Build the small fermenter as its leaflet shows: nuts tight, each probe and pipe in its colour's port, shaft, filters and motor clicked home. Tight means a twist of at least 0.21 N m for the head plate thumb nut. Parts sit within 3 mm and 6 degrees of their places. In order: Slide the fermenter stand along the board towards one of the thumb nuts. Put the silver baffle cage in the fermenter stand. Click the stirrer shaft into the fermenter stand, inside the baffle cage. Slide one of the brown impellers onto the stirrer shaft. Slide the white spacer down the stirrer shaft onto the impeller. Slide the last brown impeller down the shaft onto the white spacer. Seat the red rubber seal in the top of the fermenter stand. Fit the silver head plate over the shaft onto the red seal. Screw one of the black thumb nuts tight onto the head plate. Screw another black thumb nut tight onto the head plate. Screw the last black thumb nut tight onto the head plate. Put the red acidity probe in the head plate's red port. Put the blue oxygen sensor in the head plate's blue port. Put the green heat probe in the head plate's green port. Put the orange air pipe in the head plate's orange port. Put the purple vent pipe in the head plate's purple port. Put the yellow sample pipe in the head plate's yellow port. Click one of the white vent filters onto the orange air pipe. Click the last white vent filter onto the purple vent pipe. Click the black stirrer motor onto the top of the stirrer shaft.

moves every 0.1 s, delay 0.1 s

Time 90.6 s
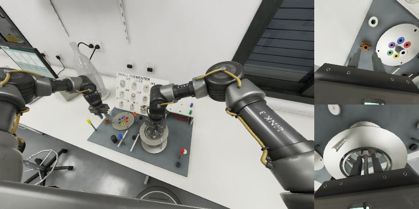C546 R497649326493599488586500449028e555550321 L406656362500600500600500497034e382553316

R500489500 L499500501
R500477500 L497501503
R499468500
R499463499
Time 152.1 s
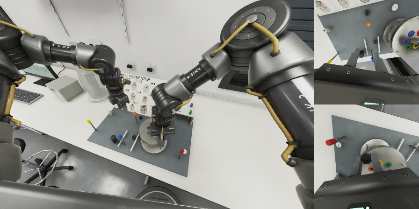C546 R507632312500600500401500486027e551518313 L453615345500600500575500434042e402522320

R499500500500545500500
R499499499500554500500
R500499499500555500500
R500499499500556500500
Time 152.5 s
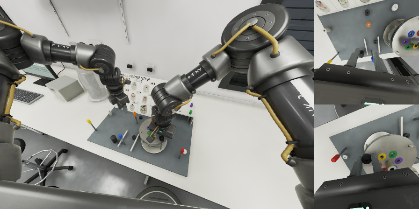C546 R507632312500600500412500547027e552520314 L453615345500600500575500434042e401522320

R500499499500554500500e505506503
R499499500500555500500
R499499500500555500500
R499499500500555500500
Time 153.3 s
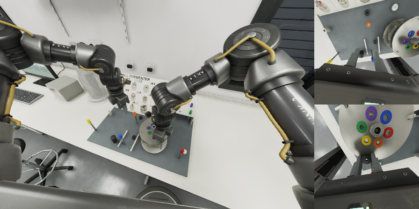C546 R507632312500600500552500586027e557527318 L453615345500600500575500434042e402522320

R499499499500554500500e503506502
R499499499500554500500
R499499499500555500500
R499499499500555500500
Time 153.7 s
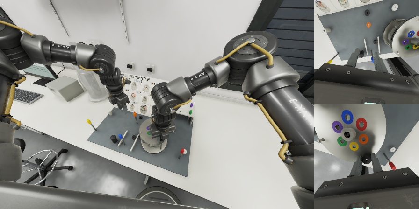C546 R507632312500600500598500522027e559531319 L453615345500600500575500434042e402522320

R499499499500555500500e503506502
R499499499500555500500
R499499499500555500500
R499499500500554500500
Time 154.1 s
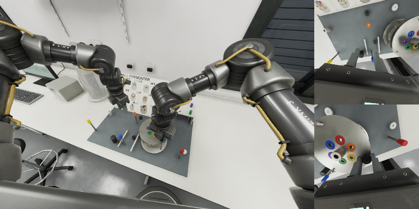C546 R507632312500600500583500444027e560535320 L453615345500600500575500434042e402522320

R499499500500555500500e501506501
R499499500500554500500
R499499500500555500500e500499500
R499499499500555500500e498495499
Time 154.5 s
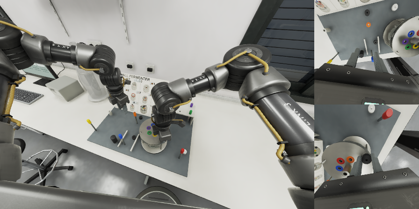C546 R507632312500600500527500404027e561538321 L453615345500600500575500434042e401522321

R499499499500555500500
R499499499500555500500e502505501
R499499499500552500514
R499499499500532500509
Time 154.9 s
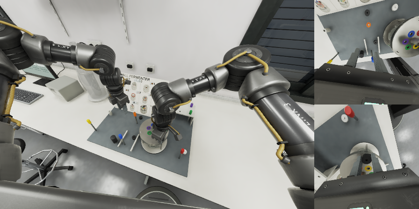C546 R507632312500600500448500415027e562538320 L453615345500600500575500434042e402522320

R499499499500512500500
hold
hold
hold
R501500500500496500500
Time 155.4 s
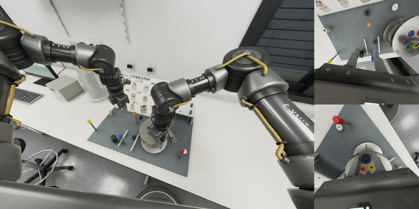C546 R507632312500600500425500433036e562540321 L453615345500600500575500434042e402522321

R501500500500477500500
R500500500500457500500e499491499
R500500500500446500500
R500500500500445500500
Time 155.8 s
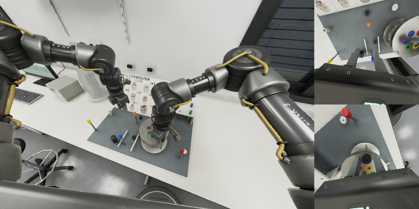C546 R507632312500600500443500418036e562538321 L453615345500600500575500434042e402522321

R500499500500445500500
R501499500500446500500e496489497
R501500500500445500500
R500499500500445500500
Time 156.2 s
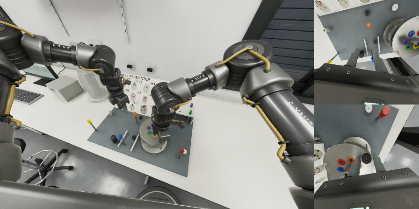C546 R507632312500600500530500405036e560534320 L453615345500600500575500434042e402522320

R499499499500444500500
R500499500500445500500e495490497
R500500500500445500500
R500500500500446500500
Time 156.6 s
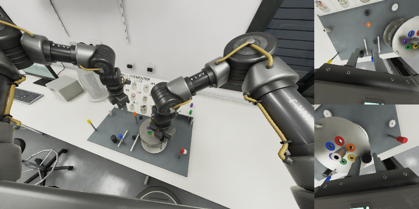C546 R507632312500600500590500456036e559530319 L453615345500600500575500434042e402522321

R501500500500445500500e496490497
R500499499500445501500
R500500499500445500500
R500500500500446500500
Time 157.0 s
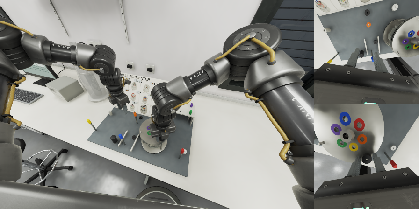C546 R507632312500600500594500535036e557527318 L453615345500600500575500434042e402522321

R500500500500445500500e495490496
R500500500500445500500
R500499500500445500500
R500499500500445500500e495491496
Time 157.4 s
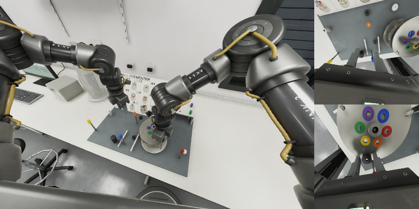C546 R507632312500600500539500592036e555523316 L453615345500600500575500434042e402522320

R500500500500446500500
R500500500500445500500
R500500500499445500500e502500501
R501500500500445500500
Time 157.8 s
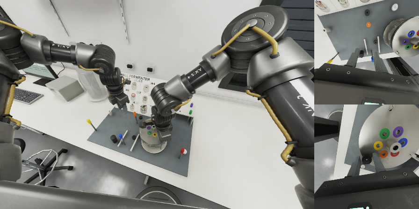C546 R507632312500600500460500592036e552520314 L453615345500600500575500434042e402522321

R501500500500446500500
R500500500500445500500
R499499500500445500500
R500500499500449500500
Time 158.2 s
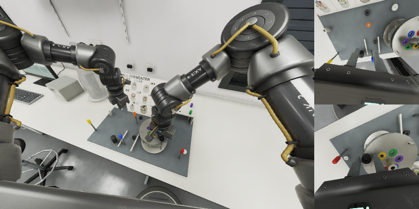C546 R507632312500600500406500533036e551519314 L453615345500600500575500434042e402522320

R501500499500468500500
R500500500500488500500
hold
R500500500500500500464
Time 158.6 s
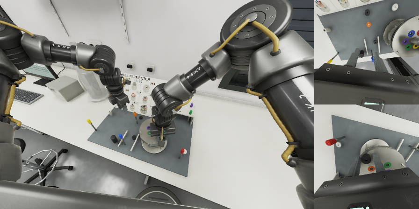C546 R507632312500600500401500486036e550517313 L453615345500600500575500434042e402522321

hold
hold
hold
hold
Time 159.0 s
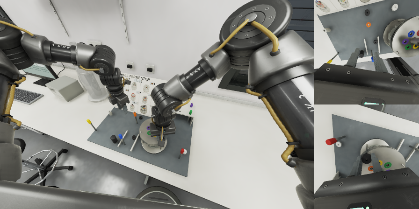C546 R507632312500600500401500485026e550517313 L453615345500600500575500434042e402522320

hold
R499499500500523500500e502501501
R499499500500546500500
R500499500500554500500
R500499500500556500500e507507504
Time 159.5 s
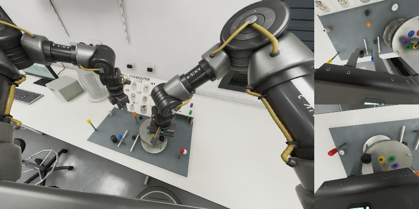C546 R507632312500600500404500527026e551518314 L453615345500600500575500434042e402522320

R499499500500555500500
R499499500500555500500
R499500500500555501500e507508504
R499500500500555501500
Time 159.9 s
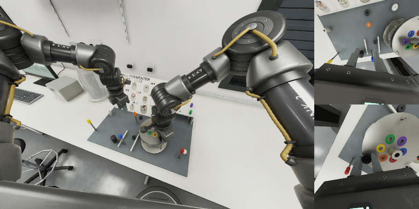C546 R507632312500600500454500589026e554522315 L453615345500600500575500434042e401522320

R499500500500555500500
R500500500500554500500
R500500500500554500500e505507503
R500500500500555500500
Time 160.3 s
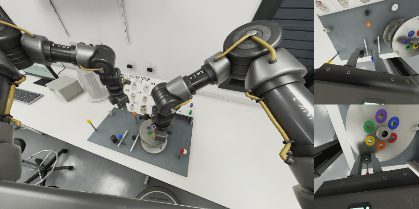C546 R507632312500600500532500595026e556526317 L453615345500600500575500434042e402522320

R500500500500555500500
R500500500500556500500
R500499499500555500500e503507502
R500499499500554500500
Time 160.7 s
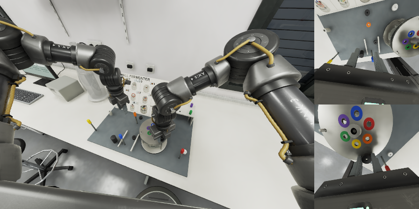C546 R507632312500600500591500541026e559530319 L453615345500600500575500434042e402522320

R500499499500554500500
R499499499500555500500
R499499499500555500500e500506501
R499499499500556500500
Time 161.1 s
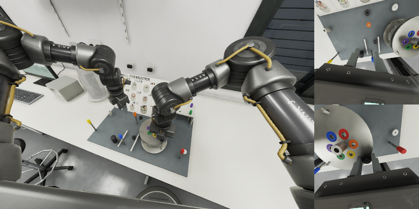C546 R507632312500600500593500463026e560534319 L453615345500600500575500434042e402522320

R500499499500556500500
R500499499500555500500
R500499499500555500500
R500499499500555500500e501505501
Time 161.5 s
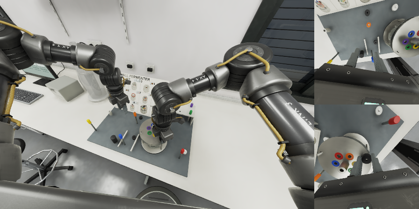C546 R507632311500600500536500407026e562537320 L453615345500600500575500434042e402522320

R499499499500555500500e497494499
R499499499500554500500e498494499
R499499499500554500500
R499499499500551500515e502505501
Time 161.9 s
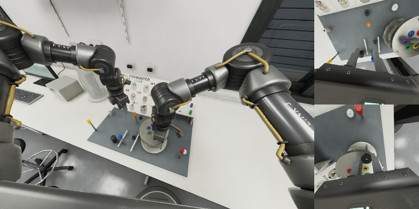C546 R507632312500600500458500409026e561537320 L453615345500600500575500434042e402522321

R499499499500532500509
R499499499500512500500
R500499499
hold
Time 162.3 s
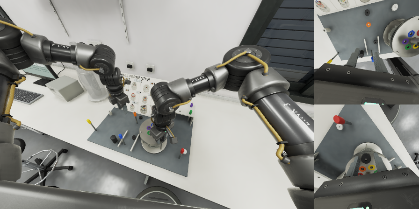C546 R507632312500600500426500433036e562538321 L453615345500600500575500434042e402522321

hold
R501500500500496500500
R500500500500478500500
R500500500500457500500
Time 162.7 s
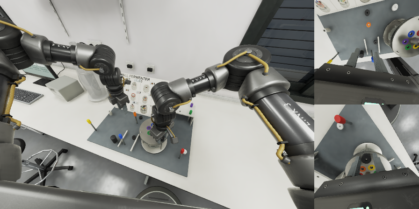C546 R507632311500600500431500428035e562538321 L453615345500600500575500434042e402522320

R500500500500447500500e497491498
R500500500500445500500
R500500500500446500500
R500500500500444500500e497490498
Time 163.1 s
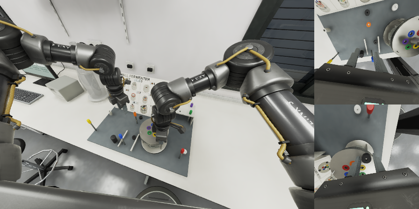C546 R507632312500600500499500400035e561535320 L453615345500600500575500434042e402522321

R501499500500444500500
R501500499500446500500
R500500499500446500500
R500500500500445500500e495490497
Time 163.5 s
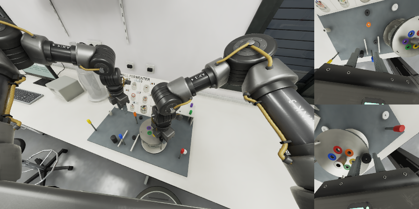C546 R507632312500600500573500431035e560532319 L453615345500600500575500434042e402522321

R500500500500445500500
R500500500500444500500
R499499500500445500500e495490497
R500499500500445500500
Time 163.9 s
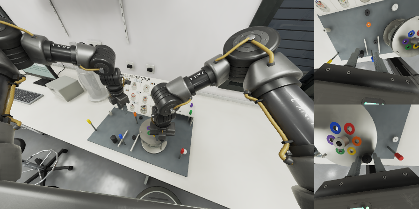C546 R507632312500600500600500506035e558528318 L453615345500600500575500434042e402522321

R500500500500446500500
R501500500500446500500e496491496
R501500500500445500500
R500500500500445500500
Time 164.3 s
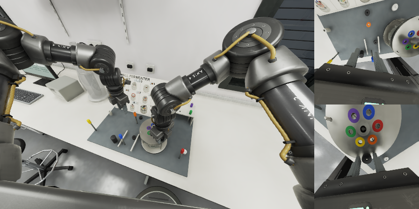C546 R507632312500600500565500576035e555524317 L453615345500600500575500434042e402522321

R500500500500445500500e496491497
R500500500500445500500
R500500499499445500500
R499500499499446500500e500499500
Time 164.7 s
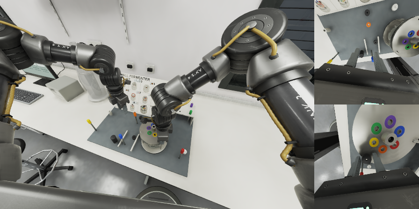C546 R507632312500600500489500599035e553521315 L453615345500600500575500434042e402522321

R500499500500445500500
R501499500500445500500
R501499500500444500500e502500500
R500500500500444500500
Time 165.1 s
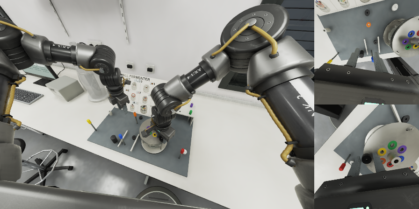C546 R507632312500600500427500569035e552520314 L453615345500600500575500434042e402522320

R500500500500446500500
R501499500500449500500
R500499499499467500500
hold
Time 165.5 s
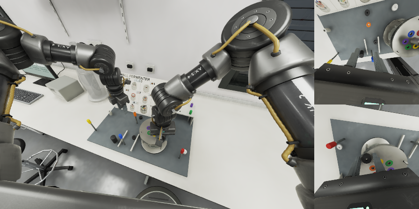C546 R507632312500600500401500489035e552518314 L453615345500600500575500434042e402522320

hold
R500500501500500500464
hold
hold
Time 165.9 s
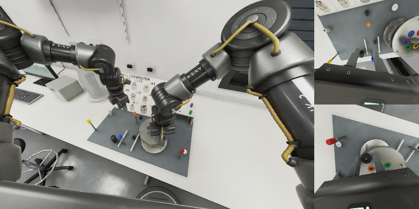C546 R507632312500600499401500485034e551518314 L453615345500600500575500434042e402522320

hold
R500500499
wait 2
R500500499501523500500
R500500499501545500500
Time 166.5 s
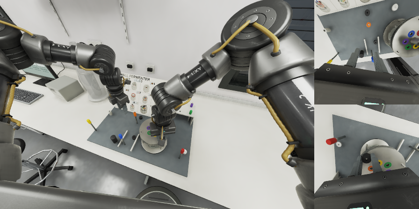C546 R507632312500600500401500488025e551518313 L453615345500600500575500434042e402522320

R500500499500554501500
R500500499500555501500
R499500499500555501500
R499500499500555500500
